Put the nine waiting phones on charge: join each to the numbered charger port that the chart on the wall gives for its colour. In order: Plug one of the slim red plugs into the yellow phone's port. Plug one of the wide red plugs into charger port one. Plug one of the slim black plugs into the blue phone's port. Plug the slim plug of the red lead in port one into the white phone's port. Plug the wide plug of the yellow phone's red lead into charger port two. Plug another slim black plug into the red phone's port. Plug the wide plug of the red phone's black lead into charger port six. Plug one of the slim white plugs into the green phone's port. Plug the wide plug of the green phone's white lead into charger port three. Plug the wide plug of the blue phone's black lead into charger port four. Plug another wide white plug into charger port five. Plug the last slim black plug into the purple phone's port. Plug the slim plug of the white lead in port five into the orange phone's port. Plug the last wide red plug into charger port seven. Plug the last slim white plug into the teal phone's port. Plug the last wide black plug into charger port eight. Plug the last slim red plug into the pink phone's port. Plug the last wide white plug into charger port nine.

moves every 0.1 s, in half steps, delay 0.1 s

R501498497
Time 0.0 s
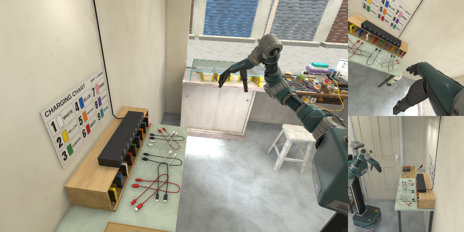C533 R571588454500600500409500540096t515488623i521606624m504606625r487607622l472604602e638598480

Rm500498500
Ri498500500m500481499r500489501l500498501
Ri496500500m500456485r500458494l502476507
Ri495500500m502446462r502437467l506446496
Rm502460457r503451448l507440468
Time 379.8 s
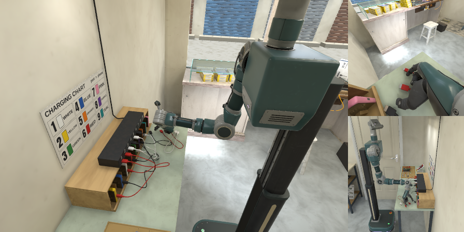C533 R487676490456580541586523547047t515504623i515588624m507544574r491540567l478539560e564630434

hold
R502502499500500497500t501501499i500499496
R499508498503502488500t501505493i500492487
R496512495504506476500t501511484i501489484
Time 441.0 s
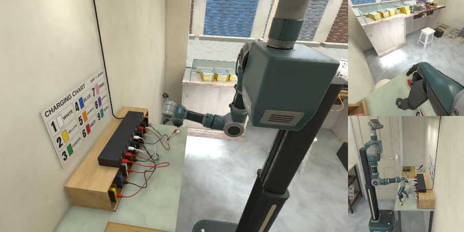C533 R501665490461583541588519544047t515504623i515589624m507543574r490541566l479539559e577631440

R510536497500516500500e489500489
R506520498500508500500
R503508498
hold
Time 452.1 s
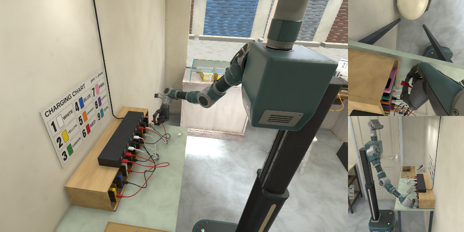C533 R474669496447511416519598501002t518534606i519557608m506545565r490542557l479541552e550612477

R502494499e507538502
R502496499e504534502
Re502526503
R502500496
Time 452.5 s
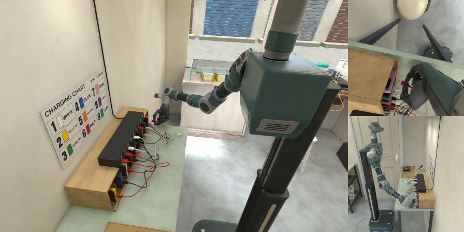C533 R474668496447512416519598502002t518534606i519557608m506545565r490542557l479541552e552621476

hold
hold
R493502498497494500500
R483504498497490500500i501495497m500500499
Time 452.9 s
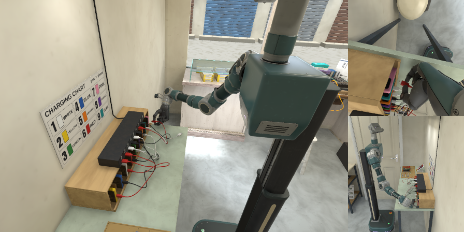C533 R474669495448511416519598501002t518534606i519557608m506545565r490542557l479541552e553623476

R482502499497492500500t501505498r500501499
R489502499l500500499
Rm500500499
hold
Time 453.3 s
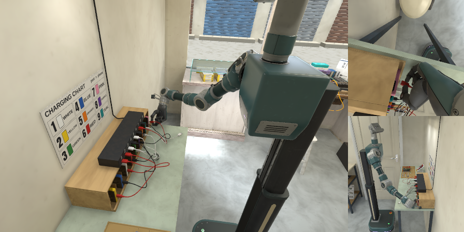C533 R470669496452510413519598500002t518534606i519557608m507545564r490543557l478542552e546618478

hold
R502498496
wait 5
R502498496
R499500496503500500500
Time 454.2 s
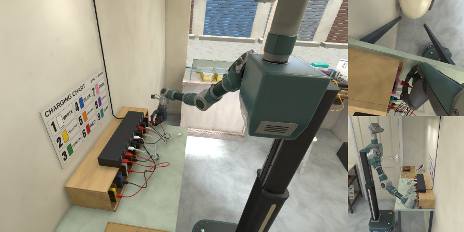C533 R471669496452510413519598500002t518534606i519557608m507545563r490543557l478541551e546618479

R496500498
R496500498
R494498499
R494498499
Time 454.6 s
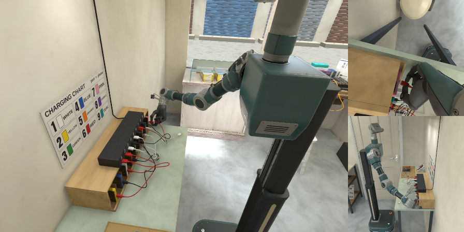C533 R470670496452511413519598501002t518534606i519557608m507545563r490543557l478541551e545617479

hold
R496496498t501506498i501494497r500500499
Rt502507497i501493496
Rt502508497i501492496m500500499
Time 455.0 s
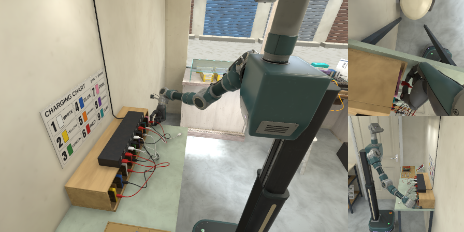C533 R469670496452511413519598501002t517534606i519557608m507545563r490543556l478541551e544616479

Rt502509496i501491495
Rt502510495i502490495
Rt502513493i502488493
R499498496500500503500t503519489i504483488m500500501
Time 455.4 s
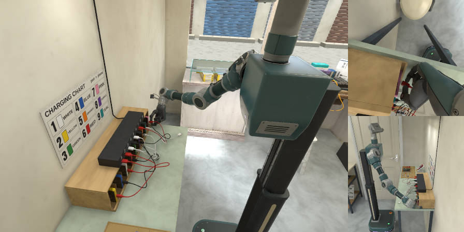C533 R469670496452511413519598501002t517534606i518557608m507545562r490543556l478541551e544616479

R498498497501500504500t503520488i504482487
R495498497502500506500i504481487
R493498498502500506500t504520488
R490498497504500505500m500500499
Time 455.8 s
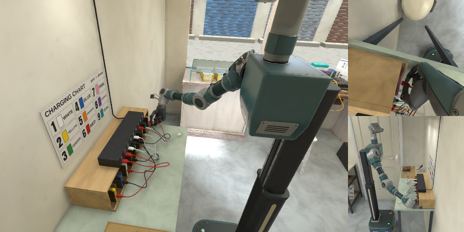C533 R469670496451510413517599502002t517534606i519557608m507545563r490543556l478541551e544617479

R486498498504500505500
R486498498
R489496499
hold
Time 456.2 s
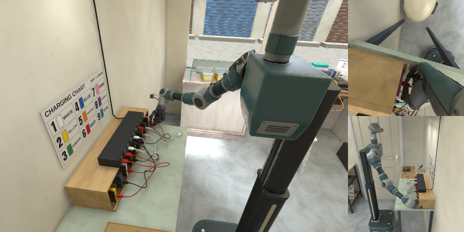C533 R468671496451511413515599504002t516535606i519557608m507545562r490543556l478541551e543616479

hold
R496496498t503511495i502489494
R503496498t501500500i500499500
R506496498t500499500i500501500
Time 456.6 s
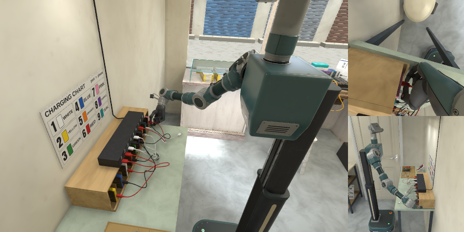C533 R468670497451511413515599504001t516535606i519558609m507545562r490543556l478541551e543616479

R507496499t500498500i500502500
R512496509t500497500i500502499
R516496518t500496500i500503499
R523494525t500498500i499504500
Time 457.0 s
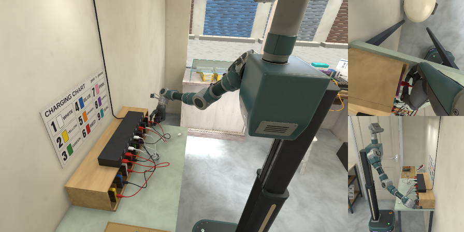C533 R469670498451511413515599504005t516532606i519559609m507545562r490543556l478541551e545617479

R530490525
R536486523t500501500i499503500
R537486514i500502500m500499503r500499502l500499501
R525490506t501500500i500500499m500498507r500497503l501497503
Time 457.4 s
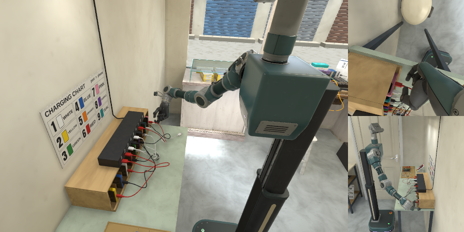C533 R474668504451511413515599504008t516531606i518563608m507545563r490543556l478541551e547615482

Rt501500500m500498507r500498506l501498505
R503496498m500500506r500499504l500499503
Rm500501505l500500502
R503496498r500500502l500500502
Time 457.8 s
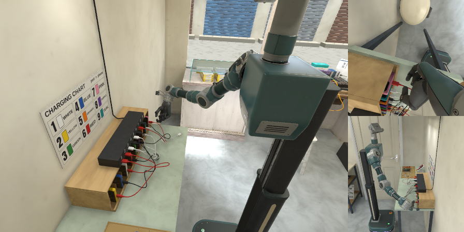C533 R476668504451510413515599504007t517531606i518563608m507543571r490540561l478539555e550616482

R502488496e498490504
R502472496m500500501r500500502l501500502e498472504
R503456498r500500502e495456504
R503450498r500500502l500500502e495448504
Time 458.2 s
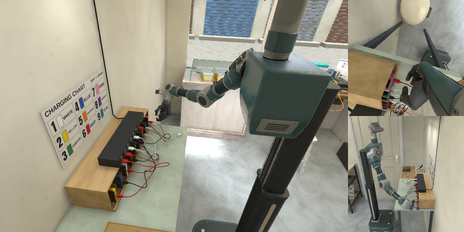C533 R476664504451510413515599504007t517531606i518563608m507544574r490540564l479539558e550615483

R502454496r500500502e495450504
R502468496e494458505
R502484496
hold
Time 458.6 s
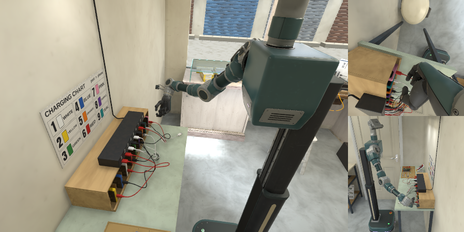C533 R476657504451511413515599504007t517531606i518563608m507544574r490540566l478539559e550606483

hold
hold
hold
R511496494507500499500t500496500i499504500
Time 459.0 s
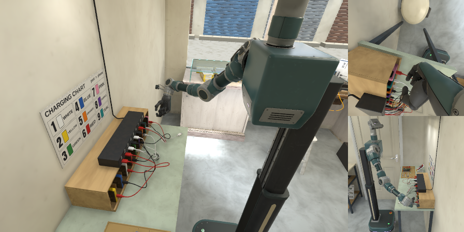C533 R476657504451510413515599504007t517531606i518563608m507544574r490540566l478539559e550606483

R518496494516500500500t500491500i499509500
R527494489526498500500t500489500i499511500
R532494485531500501500i499507500
R535496480540506499500t499496500
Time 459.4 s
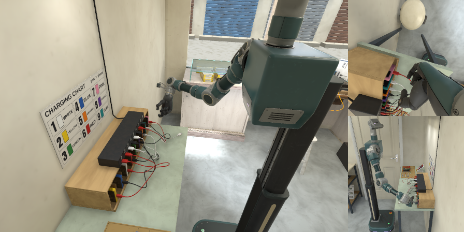C533 R480657503452522415515597517022t517522606i517573608m507544574r490540566l478539559e556610480

R537498476544514498500
R541502471549520497500
R542504469551528493500
R541506468551532490500
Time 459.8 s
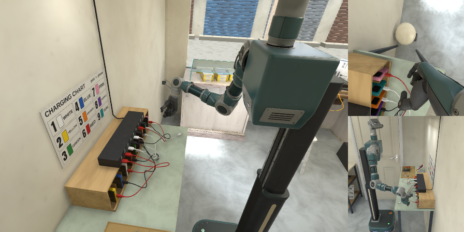C533 R487658499444548432521587545025t516519606i516574608m507544574r490540566l478539559e574619471

R538506467550534489500
R536510464547536486500
R534512466545538483500
R532514467542540479500
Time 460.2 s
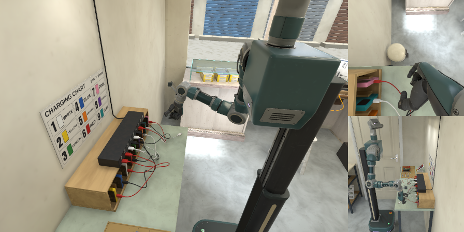C533 R495660494438571468542565564025t516519606i516574608m507544574r490540566l478539559e587625458

R531514468541540475500
R530516466536542472500e485506478
R527518466534544468500e472506487
R526524469531546468500e454508478
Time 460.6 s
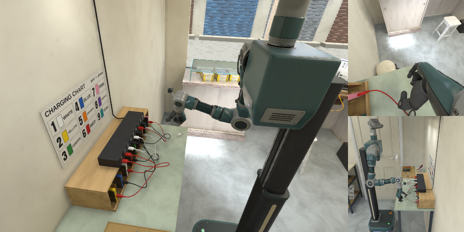C533 R502664489448585506569538562025t516519606i516574608m507544574r490540566l478539559e588627449

R525526467525548467500e438512457
R524528466518552471500e433510444
R523530464511554479500
R520530467506550488500
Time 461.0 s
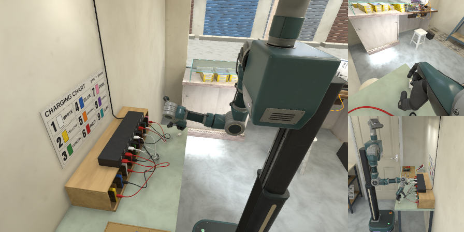C533 R507669484474590534592512538025t516519606i516574608m507544574r490540566l478539559e578629441

R517528474502544493500
R512528480500532497500
R505526483500522500500
hold
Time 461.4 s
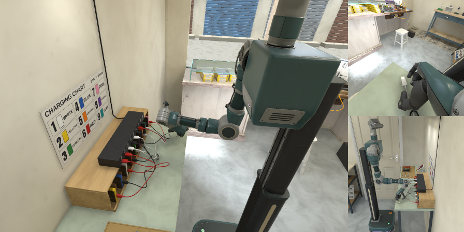C533 R511676480488590541599508511025t516519606i516574608m507544574r490540566l478539559e569629433

R501504494
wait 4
R502500499
hold
hold
hold
R502510499498504501500
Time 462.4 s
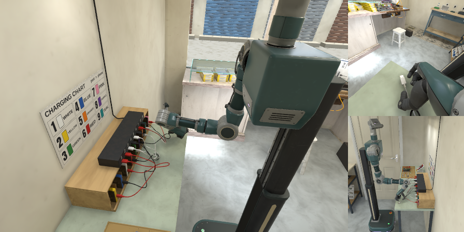C533 R511677479489590542599508509025t516519606i516574608m507544574r490540566l478539559e567629431

R500520500498508501500
R498524501500510500500
R497518502500512500500
R491510515500516500500
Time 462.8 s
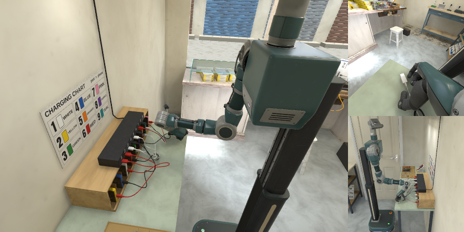C533 R510681480491590542600508503025t516519606i516574608m507544574r490540566l478539559e565629431

R487504528499522498500
R480500539500524497500e434484516
R477500541499524496500e428480519
R475500533501520494500
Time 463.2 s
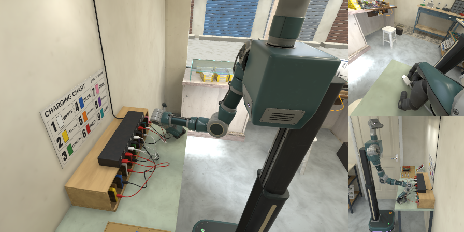C533 R507682486499591542599507488025t516519606i516574608m507544574r490540566l478539559e556627433

R478500527502516496500
R485498517500512497500
R493498511
R498498504500502500500
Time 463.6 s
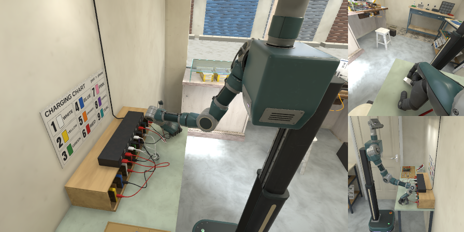C533 R503682491506591542597504477025t516519606i516574608m507544574r490540566l478539559e545623438

hold
hold
R506498495t500502500i500497500
R511498491498500501500t501504500i501495500e504502489
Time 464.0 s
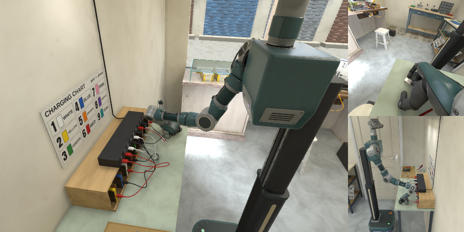C533 R503682492506591542597504477025t516519606i516574608m507544574r490540566l478539559e544622438

R507498487496502501500t501504500i501495500e498500484
R500498484496502501500e489498483
R496498485497502500500t500502500i500499500
R497500490497502500500t499500500i500498500
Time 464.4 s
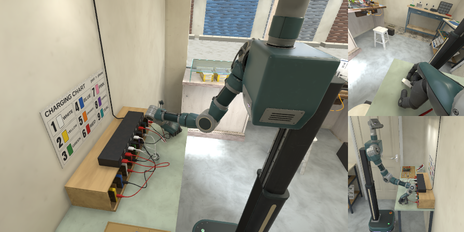C533 R504682489506592539597504476018t517523606i517569608m507544574r490540566l478539559e544623436

R498500494t500504499i501494498m500500498r500500498l501501498
Rt501500500i500499500m500500501r499500500l501500500
Rt501501500i500502500r500500501
Rl500500501
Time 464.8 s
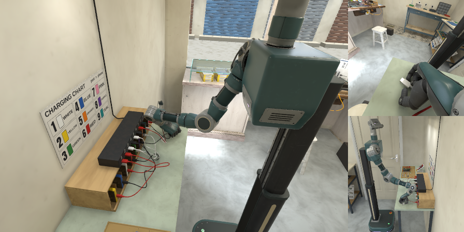C533 R503682488507592538597503475014t517525606i518566607m507543574r490540565l479539559e543622435

hold
hold
R503500498500500497500
hold
R503500500500500497500
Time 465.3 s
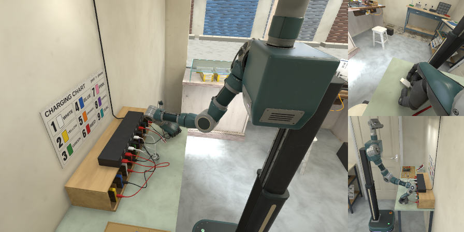C533 R503683488507592538597503475015t517526606i518568607m507544575r490540566l479539559e543622435

hold
hold
hold
Rt500502500i500498500
Rt500505500i500496500
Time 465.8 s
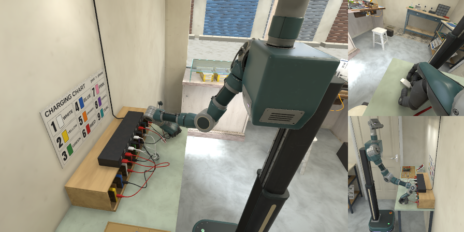C533 R503683489508592539597501475015t517526606i518568607m507544575r490540566l479539559e542622435

hold
Ri500496500
Ri500496500
Rt500501500i500496500
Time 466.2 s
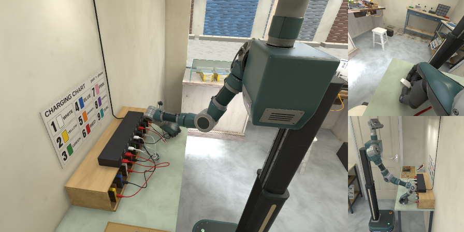C533 R503683489508592539597501475008t517530606i518564607m507544575r490540566l479539559e542622435

Rt500502500i500496500
Rt500503500i500495500
Rt500500499i500499500m500500499
Rt501503498i501497498m500500497r500500498l500500499
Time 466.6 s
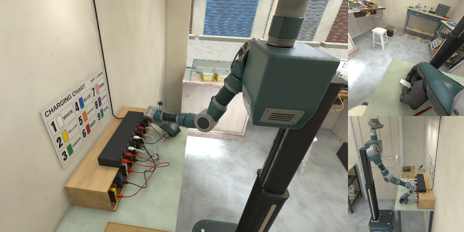C533 R503683489509592539597501475005t517532607i518560608m507544575r490540566l479539559e542622435

Rt501506497i501495496r500500497l500500497
Rt501507497i501494496m500500497l501500497
Rt501507498i501492497m500500497r500500497
Rm500500497r500500497l501501498
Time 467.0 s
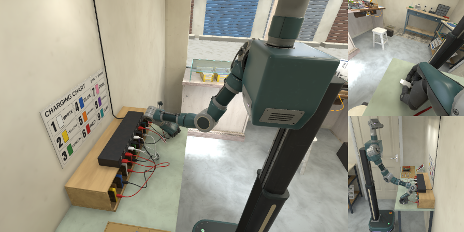C533 R503683489508592538597501475004t518533605i518560607m507544571r490540563l479539557e542622435

Rm500500497l500500498
Rt501507497m500500497r500500497l500500498
Rm500500497l500500498
Rm500500497r500500497l500501498
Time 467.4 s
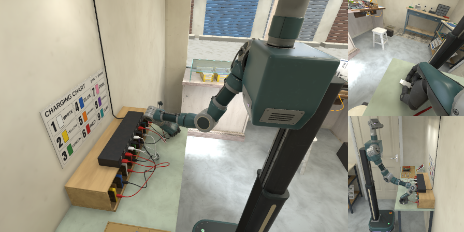C533 R503683489508592539597501475004t517533606i518560608m507544567r491540560l479540554e542622435

R500492497
R502484496m500501497r499501498l500501498e497498492
R502480496500498500500e498500491
R502480499500496500500
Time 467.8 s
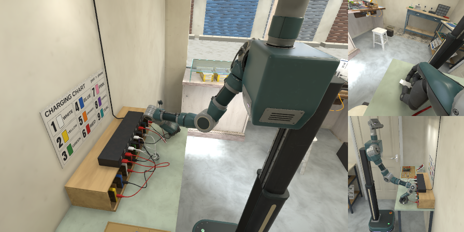C533 R503681488508592538597502475004t518533606i518560608m507544564r490541557l479541552e542622435

R500480500500494500500r500501499l500501499
R499480498500492500500e509502505
R499486496e508502507
Rr500502499
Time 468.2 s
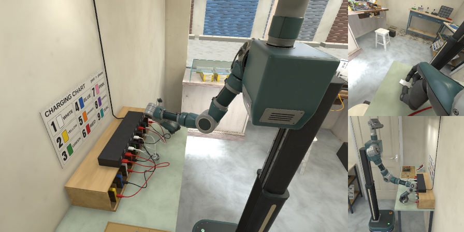C533 R503677488507592539598501480005t518533606i518560608m507545563r490542556l478542551e544623434

hold
hold
R502490499500490500500
R500480500500478500500
R499472496500466500500
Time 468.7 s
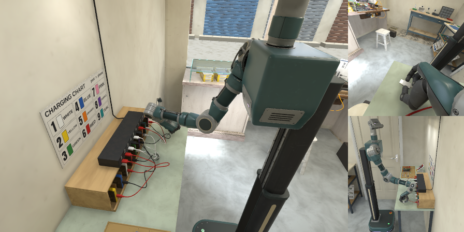C533 R503676488506592539598501482005t518533606i518560608m507545563r490543556l478542551e545623434

R496470495500458500500
R492468493501452502500
R488468494501450502500
R485470491500448500500
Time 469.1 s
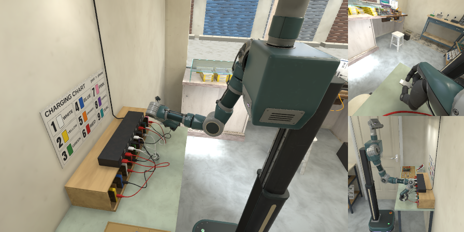C533 R501671488495592539599502510005t518533606i518560608m507545563r490543556l478542551e553626433

R484474490498448501500
R483474488498448501500
R483474488501448502500
R480474488501448502500
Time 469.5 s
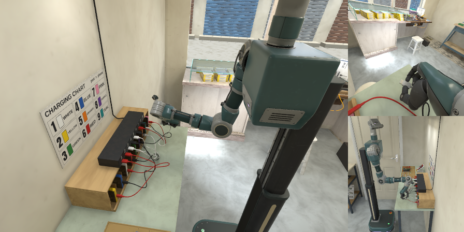C533 R497665486481592533589503545005t518533606i518560608m507545563r490543556l478542551e562628435

R479474486498448501500
R479474486498448501500
R479476486500446500500e540498537
R476476486500446500500e536496543
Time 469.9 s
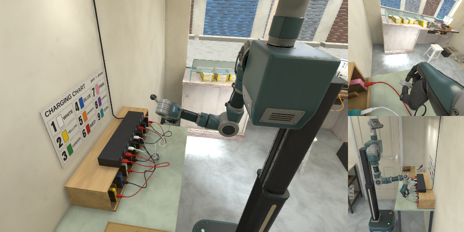C533 R492660484470592524567503574004t518533606i518560608m507545563r490543556l478542551e570629439

R473476485498448501500e531492555
R470476485498448501500e526490556
R466476483498448501500e519488554
R463478478498450501500
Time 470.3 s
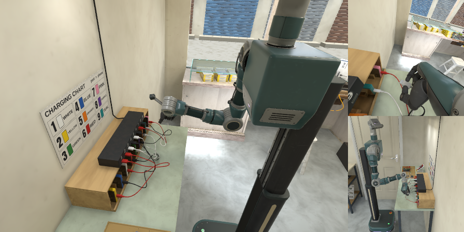C533 R486655481463592510535503594004t518533606i518560608m507545563r490543556l478542551e577628449

R459478474498454501500
R452480474498466501500
R448482472498480501500
R452486474
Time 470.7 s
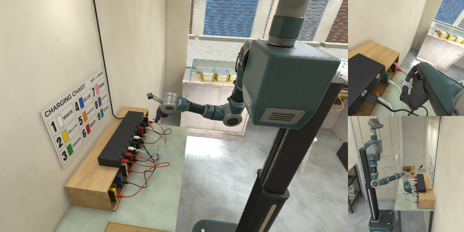C533 R477651476462592498505504600004t518533606i518560608m507545563r490543556l478542551e576626455

R463490479
R480496488
hold
hold
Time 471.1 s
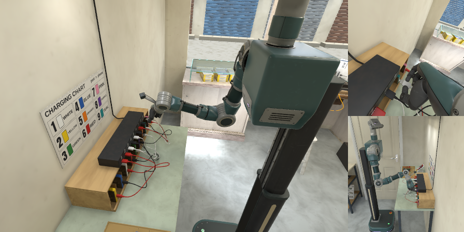C533 R469650472462592496501505600004t518533606i518560608m507545563r490543556l478542551e568626454

hold
Ri502492495
R500498497t500508496i502491494
R493498498i502490494
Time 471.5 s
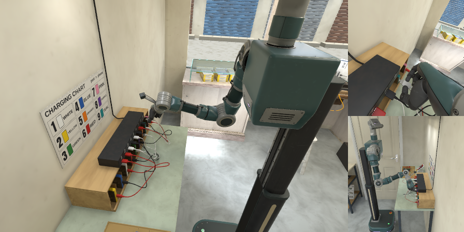C533 R469650472461592496501505600004t518533606i518560608m507545563r490543556l478542551e568626454

R487500500499500498500t501509496
R484500500
R489502499e486496508
hold
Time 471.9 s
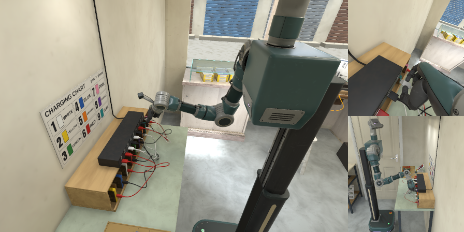C533 R467650472462592495502506600004t518533606i518560608m507545563r490543556l478542551e566626453

R500498500
hold
hold
hold
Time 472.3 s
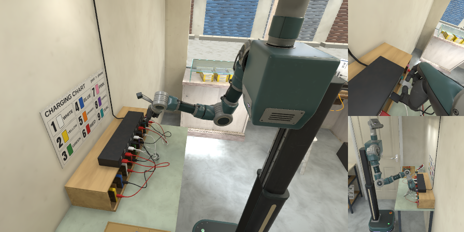C533 R466650472462592495502506600004t518533606i518560608m507545563r490543556l478542551e565625454

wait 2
R500500497499500498500
R498500497496500495500
R493500498
R492498499
